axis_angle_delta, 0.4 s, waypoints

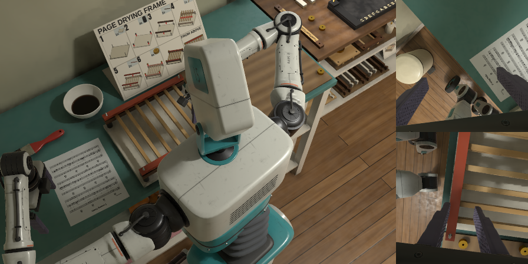R 315 -149 135, 1 7 -100, 99 -13 0, 44. L 353 406 213, 0 0 -100, 77 -64 0, 128. Base. Camera -356 416 1438, 42 -35 -84, -66 -75 -2

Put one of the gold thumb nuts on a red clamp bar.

right position: 0.5 -11.4 -1.0; rotation: 0.99 -0.14 0.03 4.1
left position: 0.0 0.0 0.0; rotation: 0.94 -0.33 0.09 0.1
base: 0.0 0.0 0.0
